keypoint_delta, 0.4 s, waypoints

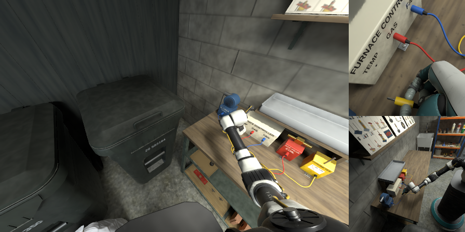R 420 603 545, -2 67 74, 67 56 -49, 1, tips 17 34 107, 19 56 108, 7 45 62, -10 42 56, -22 42 51. Base. Camera 676, 1 68 73, 100 -1 0

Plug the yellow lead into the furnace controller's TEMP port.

R524517502530503499518500499t500505498i501494497m500500500r500500501l501499501 B500500500
